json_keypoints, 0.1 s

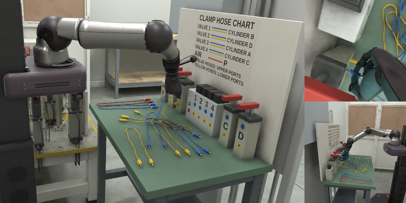R 649 92 979, 46 72 -51, -6 -55 -83, 2, tips 17 35 106, 18 57 109, 7 46 62, -10 43 56, -22 42 51. Base. Camera -162 -1027 1393, 49 81 -33, 86 -50 7
{"arm": {"points": [593.7, 5.1, 1041.0, 649.9, 97.7, 988.3, 648.7, 85.8, 970.4], "thumb": [17.2, 34.9, 106.3], "index": [18.3, 57.1, 108.9], "middle": [6.8, 45.8, 62.1], "ring": [-9.8, 43.1, 55.8], "little": [-21.7, 42.2, 50.8]}, "base": [0.0, 0.0, 0.000]}

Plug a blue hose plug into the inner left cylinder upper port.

{"arm": {"points": [600.6, 4.7, 1042.3, 656.8, 97.0, 989.1, 655.7, 85.7, 972.3], "thumb": [19.2, 48.5, 98.5], "index": [21.2, 42.4, 99.1], "middle": [6.8, 45.7, 62.2], "ring": [-10.2, 43.6, 55.3], "little": [-21.3, 42.2, 50.9]}, "base": [-0.1, 0.0, 0.000]}
